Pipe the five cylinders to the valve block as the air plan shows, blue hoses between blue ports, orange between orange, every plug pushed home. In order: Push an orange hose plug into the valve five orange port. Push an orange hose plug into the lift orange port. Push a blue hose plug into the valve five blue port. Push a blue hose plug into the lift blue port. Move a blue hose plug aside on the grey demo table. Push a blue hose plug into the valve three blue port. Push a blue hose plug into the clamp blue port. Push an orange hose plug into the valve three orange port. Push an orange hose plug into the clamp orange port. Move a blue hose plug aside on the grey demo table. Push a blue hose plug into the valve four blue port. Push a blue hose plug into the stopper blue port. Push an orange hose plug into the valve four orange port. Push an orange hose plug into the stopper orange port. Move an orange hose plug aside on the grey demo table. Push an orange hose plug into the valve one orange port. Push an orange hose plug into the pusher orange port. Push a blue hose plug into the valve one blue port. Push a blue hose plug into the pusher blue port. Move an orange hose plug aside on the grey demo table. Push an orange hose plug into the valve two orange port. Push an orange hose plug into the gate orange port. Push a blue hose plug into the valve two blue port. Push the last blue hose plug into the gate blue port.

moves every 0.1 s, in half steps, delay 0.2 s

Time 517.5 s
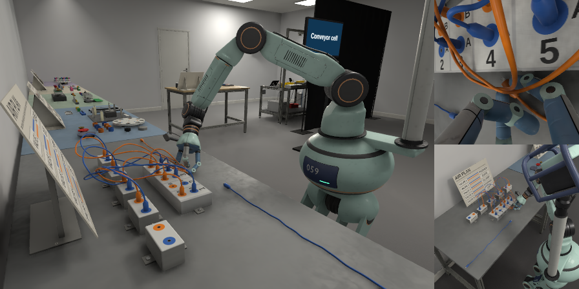C517 R477594464493574433507567574018t500528603i514505646m492497640e534479494

Rt500500499i485493488m516494481
Rt500500499m510494484
Rm508495486
Rt500500501m507495486
Rm507496486
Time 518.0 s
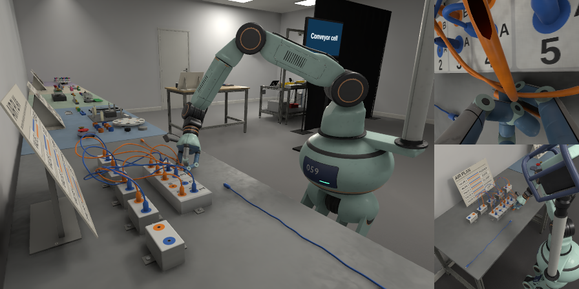C517 R477594464494574433507567574013t500528601i499500638m512493622e534480494

Rt500500502m507496486
Rm507497486
Rm507496485
hold
Rm506496485
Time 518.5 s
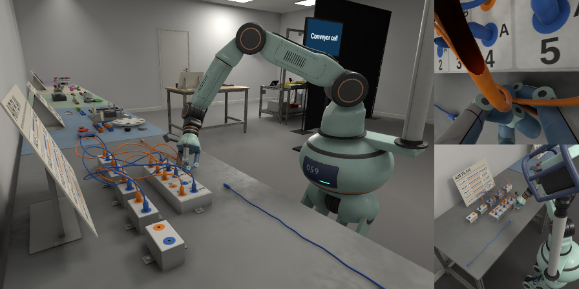C517 R477594464494574433507567574016t500529599i496498636m513493616e534480494

Rt500499504
R502496499t500499504
R506488500m506496485
R511482500500498500500m506495485
R516484503500494500500i497498498m506495485
R516488503500492500500t500499506m506495485
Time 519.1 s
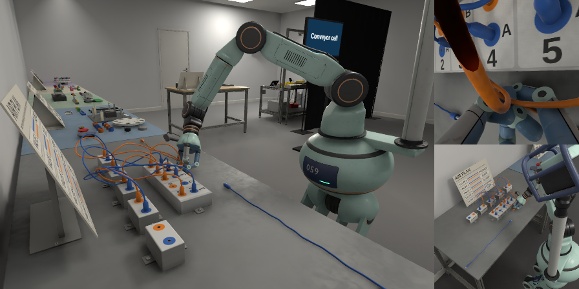C517 R478593464494574433507567574016t500530597i496498635m512494615e534478494

R511494500500494500500
Rm506496485
hold
Rt500498505
Rt500498505i514508510m498500508
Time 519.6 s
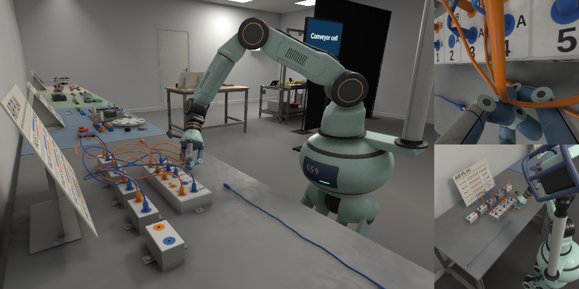C517 R481591464496574433504567574017t500531597i495497635m513494614e536476494

Ri519511511m488505515
Ri518510509m485507516
Rm484509515
Rt500499501m489506511
Rm492504509
Rm494504507
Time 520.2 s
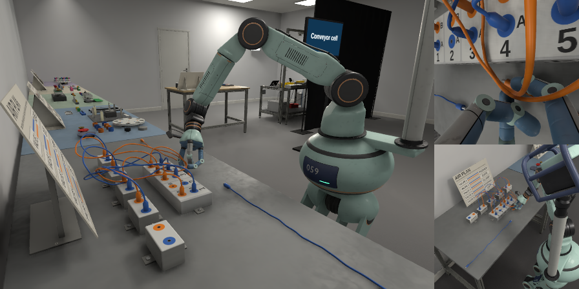C517 R481591464496574433504567574015t500529602i513508646m499501632e536476494

Rm494504506
Rm494504506
hold
hold
Rt500500499
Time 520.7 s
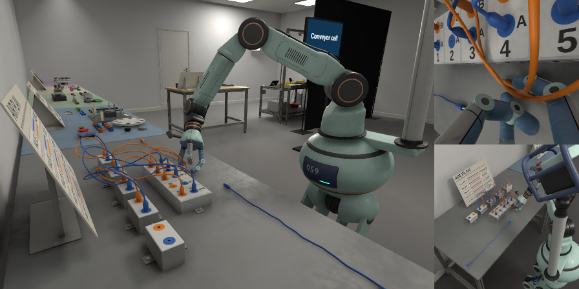C517 R481591464496574433504567574024t500528602i515509646m488508644e536476494

hold
R499502498
R499508496t500500501
R501514496
R501520497
R500518500
R500510500
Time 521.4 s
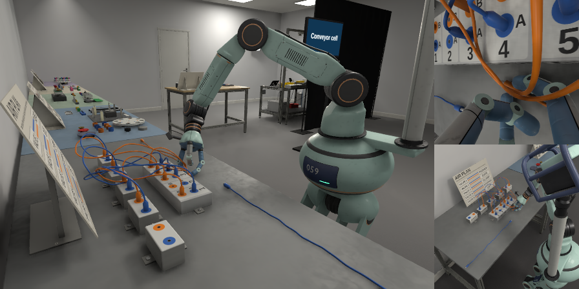C517 R481592463496574433504567574026t500528602i515509646m485509647e535477494

Ri500505502m498506502
Ri500508503m497510503
Ri500512503m497513503
Ri484497494m516497494
Ri479491487m520493489
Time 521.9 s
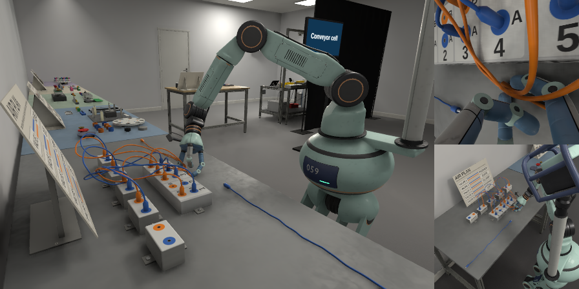C517 R481594464496574433504567574023t500528602i514506646m485506646e534478494

Ri481492488m518493490
Ri483496490m516498492
Ri484499492
Rm516501493
hold
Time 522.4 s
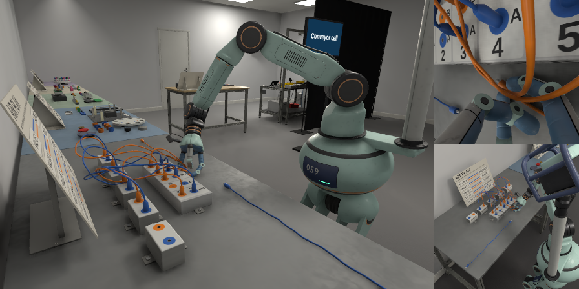C517 R481594463496574433504567574018t500528602i511502644m488502644e534479494

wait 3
R509490507
R519482517
R534484530
R545492541
R550494548
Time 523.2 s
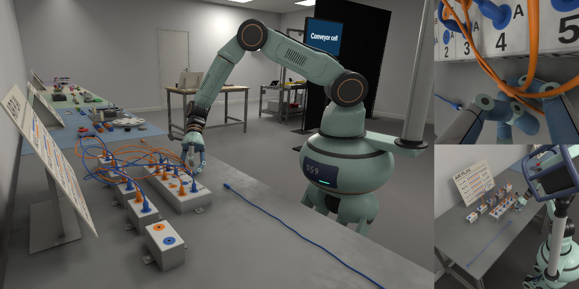C517 R483592465496574433504567574018t500528602i511503644m488502644e535476494

R551498547
R547498540
R538500533
R520500520
hold
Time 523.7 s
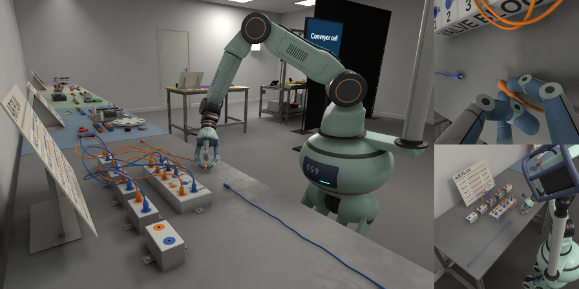C517 R496591476496574433504567574018t500528602i511503644m488502644e540470501

R500500500501498497500
hold
hold
R529492487500494500500
R560486472498490501500
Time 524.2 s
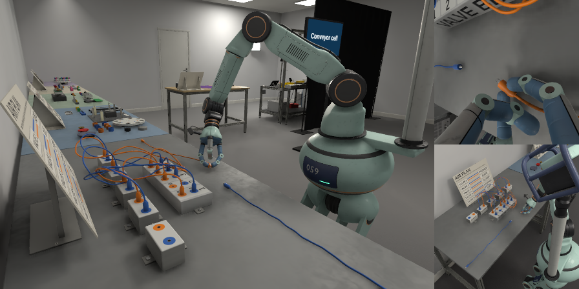C517 R498591479497574433504567574018t500528602i511503644m488502644e541469503

R582480457498486501500
R595478446499482498500
R595480433499480498500
R589486423497478499500
R581492413497478499500
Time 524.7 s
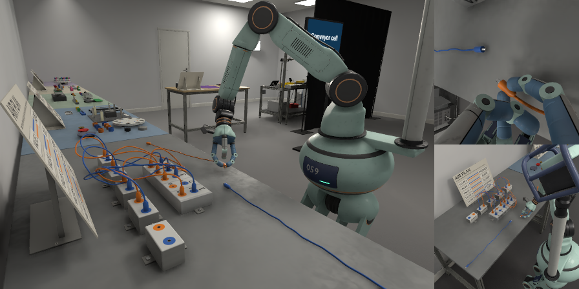C517 R515587470503574433496568574018t500528602i511503644m488502644e545461498

R575494402497480497500
R567496399497480497500
R565498397497480499500
R567500397497480499500
R567498397497480499500
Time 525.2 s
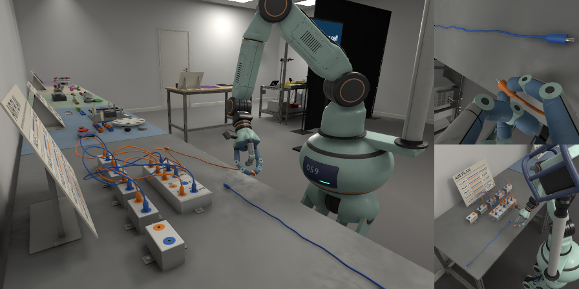C517 R536585445517572433483569570018t500528602i510503644m488502644e550456482

R565498397496480499500
R565498397496480499500
R565498397497482499500
R563500398497482499500
R559506406496482499500
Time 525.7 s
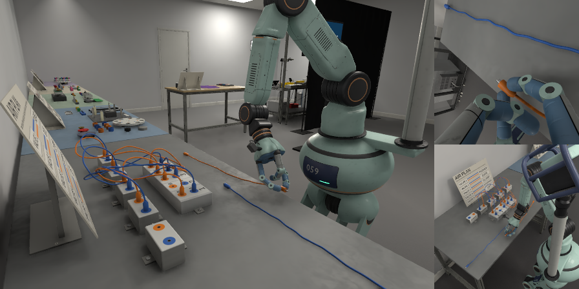C517 R554584417530571436470570565018t500528602i510503644m488502644e555455461

R552512415496484499500
R541522432497490499500
R533532450499494498500
R524534466
R513528478
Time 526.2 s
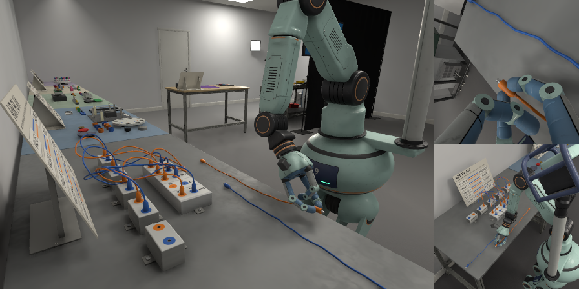C517 R569587393539570440462571558018t500528602i510503644m488502644e561458444

R507516489498500501500
hold
hold
hold
Rt500500499i510506499m490506499
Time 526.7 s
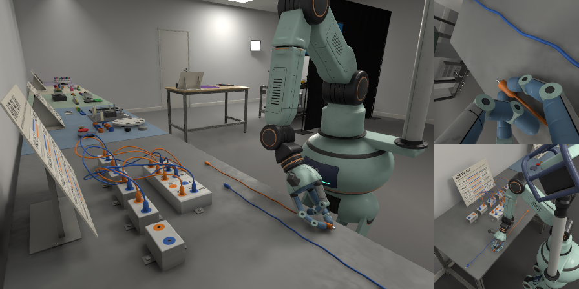C517 R573592387541569441461572557018t500528602i510503644m488502644e560464438

hold
Rt500500501i510505498m490505498
Rt500500501i505503501m495503501
Ri499500503m502501503
Ri495499503m506500503
Ri495499502m506500502
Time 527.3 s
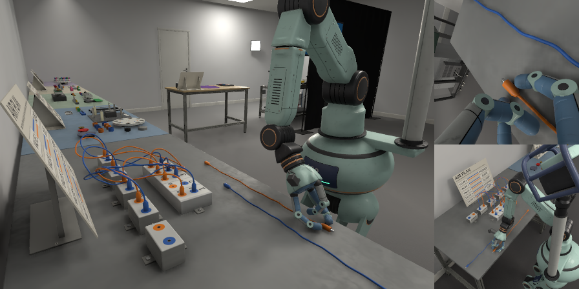C517 R573592387540569440461572557033t500528602i520509642m478508643e560464438

Ri496499501
Ri498500501m502500501
hold
Rm501500500
hold
R500494500499498503500
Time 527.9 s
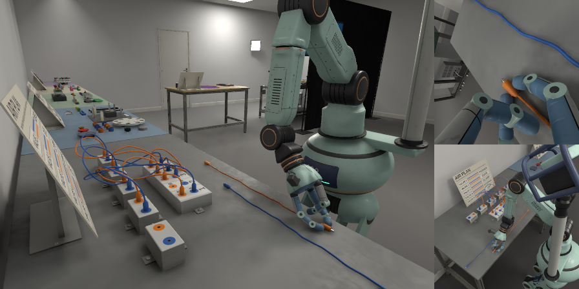C517 R573592387540569440461572557026t500528602i515509646m484509647e560464438

R499462498495488508500
R499428498490474519500
R497412503484456531500
R490412512484438542500
R467428538491430546500
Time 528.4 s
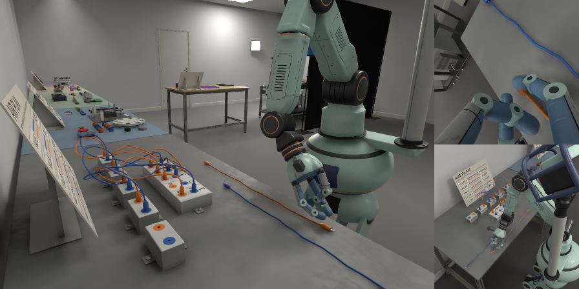C517 R573582387541571442446570547026t500528602i515509646m485509646e564457441

R445448565498430548500
R434470582505430547500
R430484587511428547500
R430492587517428545500
R432496587521426541500
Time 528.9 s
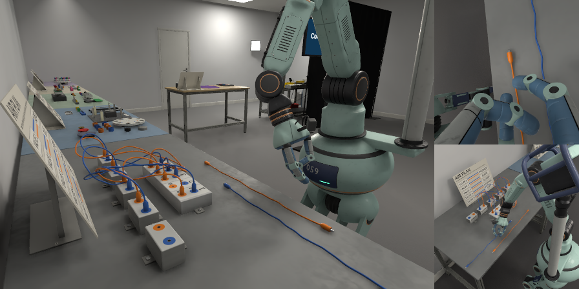C517 R561568404537586466407537495026t500528602i515509646m485509646e576442454

R432500587526426537500
R432500587530426536500
R434500586533424531500
R434502586536424527500
R432504589538424522500
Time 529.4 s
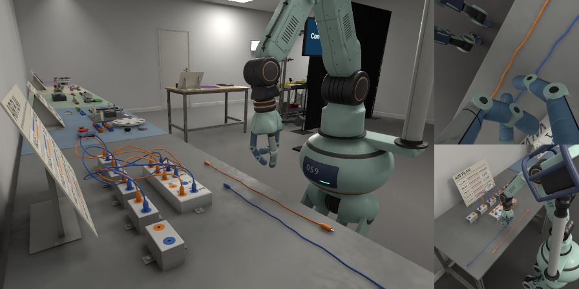C517 R542567429514599504422513439026t500528602i515509646m485509646e579439459

R433502591541424519500
R431504591542424515500
R430506594544426509500
R431510596546428504500
R429516596547428500500
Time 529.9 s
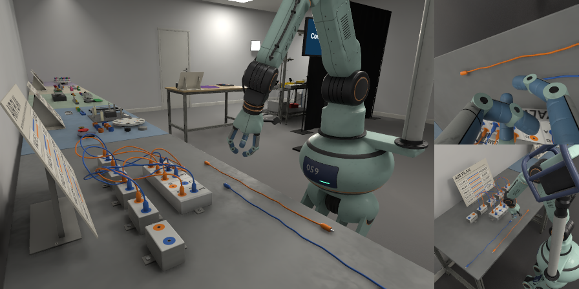C517 R523568455483592536477532408026t500528602i515509646m485509646e578439459

R434528592543432495500
R440542586541436491500
R454556566534448488500
R468566546526460484500
R478560532517480487500
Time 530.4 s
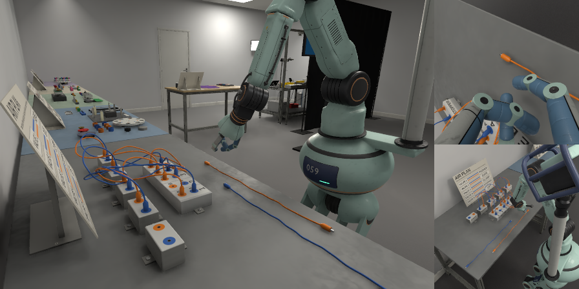C517 R505574480459576550533564430026t500528602i515509646m485509646e566446461

R485550523
R491528512502502499500
R499510504
hold
hold
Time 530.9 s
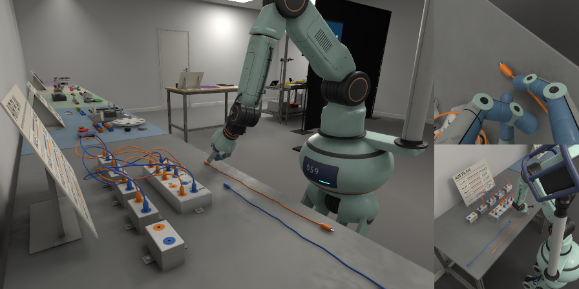C517 R500586486459574553545567441026t500528602i515509646m485509646e553457461

R488506515
R477510530500502500500
R473512536
R476512532500502500500
R485518518
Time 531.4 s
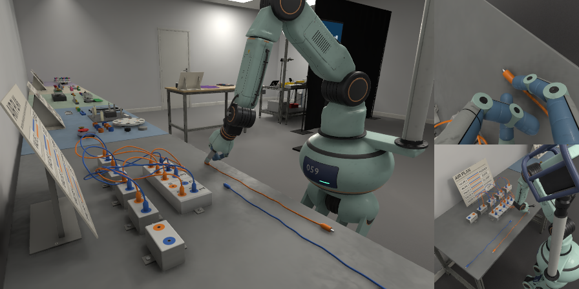C517 R498587490460574553545567441026t500528602i515509646m485509646e551458462

R494526507
R500528500
R500524500
R500514500
Ri501504502m499503502
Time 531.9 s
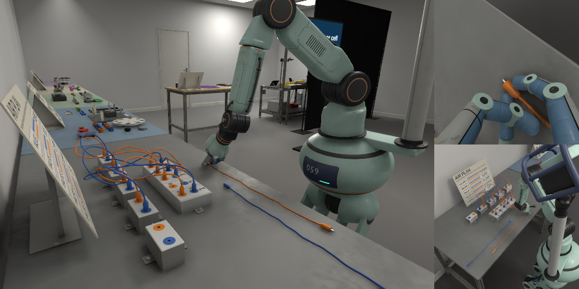C517 R495593494460574554544567440025t500528602i515507646m485507646e546463464

Ri502508503m498508503
Ri504512504m498512504
Ri490502500m510503501
Ri480493488m522492487
Rm520492487
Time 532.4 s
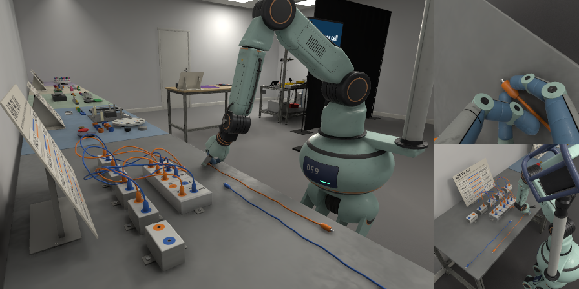C517 R495593494459574554544567441023t500528602i514506646m486506646e546464464

R498506501i483496489m517496488
Ri484500492m516500491
Rm516501492
hold
hold
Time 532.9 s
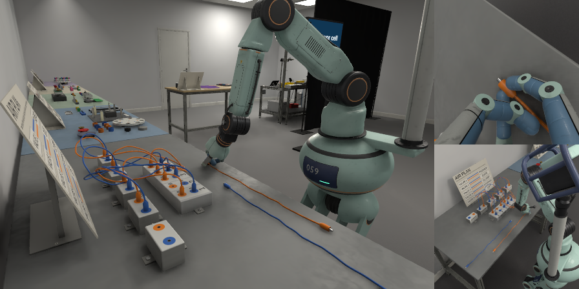C517 R495595494460574553544567440018t500528602i511501644m489501643e545465464

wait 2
Ri481494487m520494487
Ri480493486
Ri480494487
Rt500500499i481497489m520497488
Rm519498489
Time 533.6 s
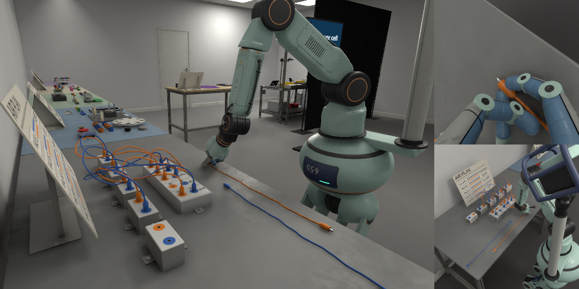C517 R495595494460574553544567440018t500528602i511499642m489499643e545465464

hold
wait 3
Rt500500501i479496486m520496487
Rm521496486
hold
Rm521498487
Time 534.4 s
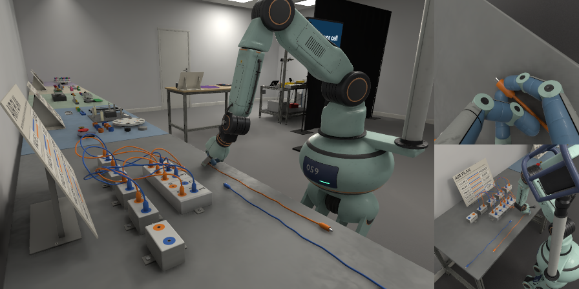C517 R495595494460574553544567440018t500528602i511498642m489498642e545465464

Rt500500499
hold
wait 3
R500474500499502503500
R499444498498504507500
R495418493495522504500
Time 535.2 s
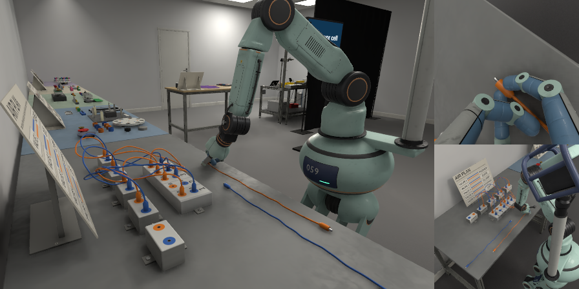C517 R495595494460574553544567440018t500528601i511497641m489497641e545465464

R491408482487540500500
R483416459474548493500
R476432441462548488500
R472446429448544485500
R472456423435540485500
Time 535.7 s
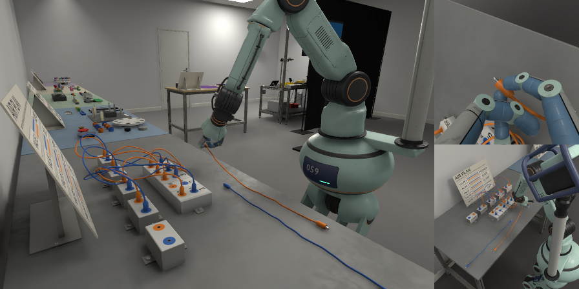C517 R494575489472579554527560425018t500528602i511497641m489497641e557451466

R472464423425534487500
R472472425421530488500
R473474427419526494500
R474476429417522501500
R475476426417522507500
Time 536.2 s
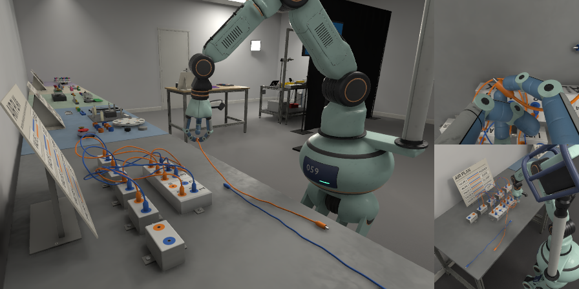C517 R488564468495600504499504400018t500528601i511497641m489497641e559448473

R476478424419524511500
R476484417421528518500
R475492413428534524500
R474512418446528520500
R474542424470510511500
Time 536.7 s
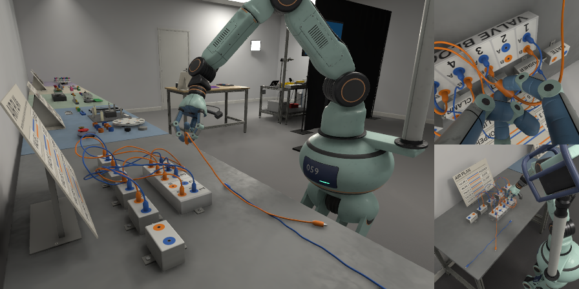C517 R480557444480576439482436425018t500528601i511497641m489497641e556449480

R478566440487498500500
R488576462496496495500
R495572481500498494500
R497562491500498494500
R498542494
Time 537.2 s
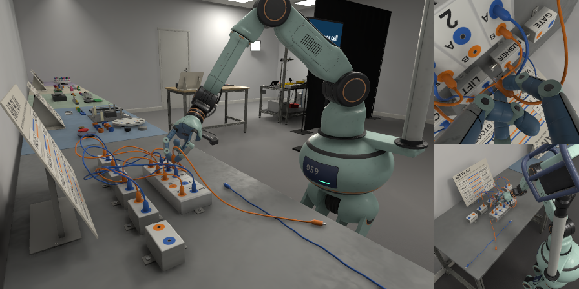C517 R474568426468557424481418446018t500528601i511497641m489497641e545462475

R499520496
hold
hold
hold
hold
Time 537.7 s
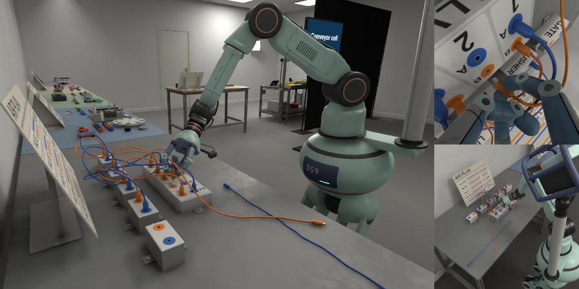C517 R473577425471558424480418446018t500528602i511497641m489497641e540469474

R499508498494500500500
R499516498490500502500
R499514498
hold
R500500500498500501500
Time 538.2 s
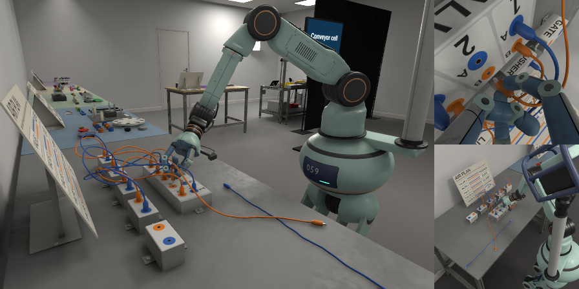C517 R473579424470555422480416449018t500528601i511497641m489497641e538471475

hold
hold
hold
R502504499
R500508500
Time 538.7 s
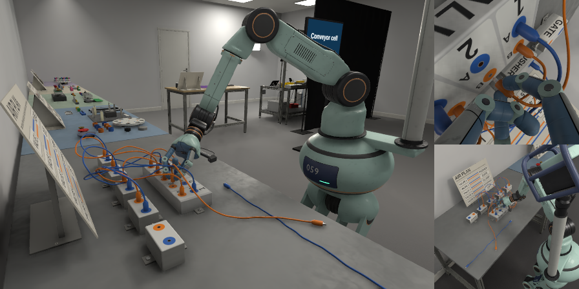C517 R473579424470553421480415450018t500528602i511497641m489497641e538472475

R500512500
R500514500
hold
hold
hold
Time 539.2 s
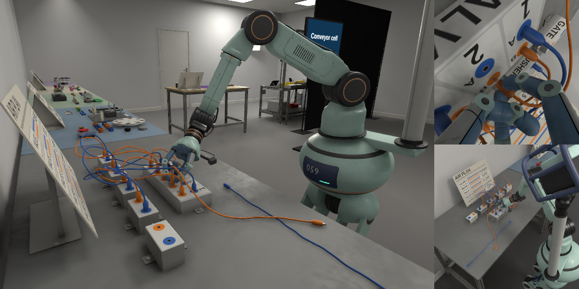C517 R473582424470553421481415450018t500528601i511497641m489497641e537474475

hold
R500508500
R501512502
R501514502
R500514500
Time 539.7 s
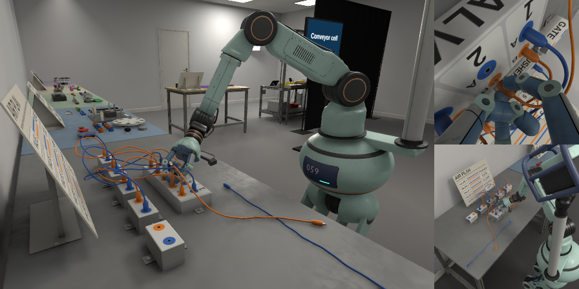C517 R473582424470553421481415450017t500528602i511498641m489498641e537474475

R500514500
hold
R499506498
R499500496
R499500496
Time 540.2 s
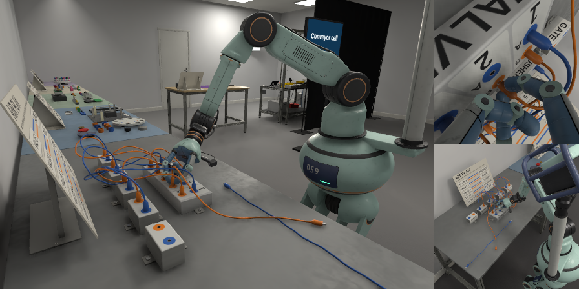C517 R473583425470553421481415451017t500528601i510500641m489500642e536475475

hold
hold
hold
Ri498501498m502501498
Ri510506499m490506499
hold
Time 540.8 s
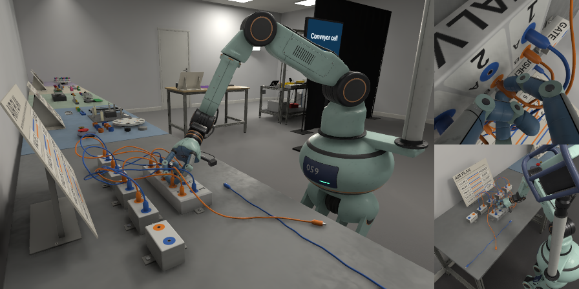C517 R473583425470553421481415450017t500528601i511499641m489499641e536474475

Rt500500501i510506498m490506498
Ri504505503m496505503
Ri497503505m503503505
Ri492501503m508501503
Ri494501503m506501503
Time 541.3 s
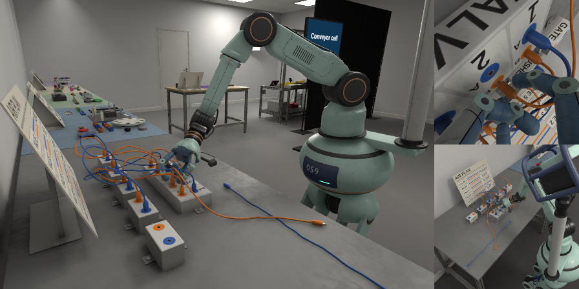C517 R473583424470553421480415450032t500528602i521506640m478506640e536475475

Ri498501503
Ri500501503m501501502
hold
hold
R502488506
R505478509
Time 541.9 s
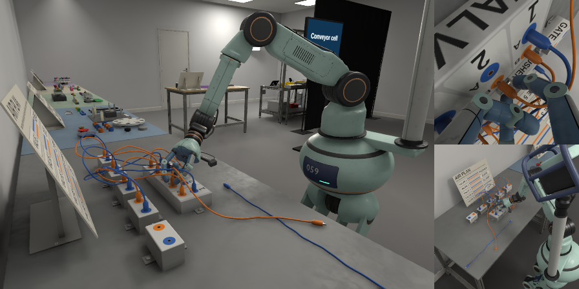C517 R473583424470553421480415450026t500528602i516509647m485509646e536475475

R505484507
hold
R500500500
hold
Ri491496500m510494499
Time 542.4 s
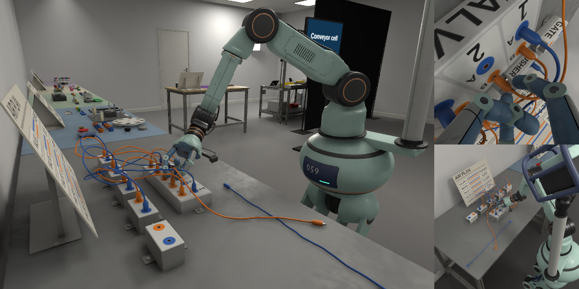C517 R474580426470553421480415450026t500528602i515508647m485509646e538472476

Ri480489487m520488487
Ri480489487m520488487
Ri480489486m519489486
Ri479493485m521493485
Ri478495485m521495485
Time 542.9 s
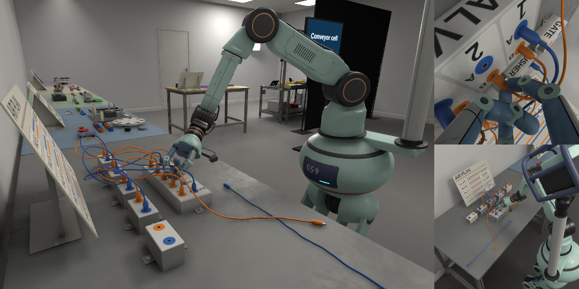C517 R474580426470553421481415450015t500528602i509502644m492502643e538472476

Rt500500499
Ri479495486
hold
hold
hold
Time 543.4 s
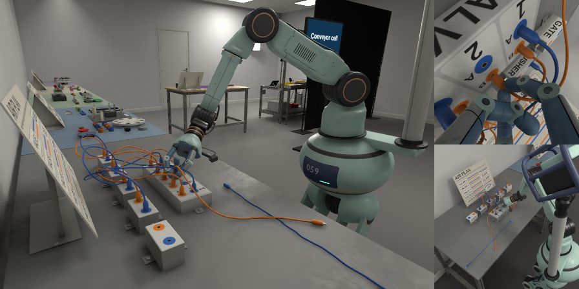C517 R474579426470553421481415451014t500528602i509501643m492501642e538472476

R497504497
R493504494
hold
R497508499
R500514500
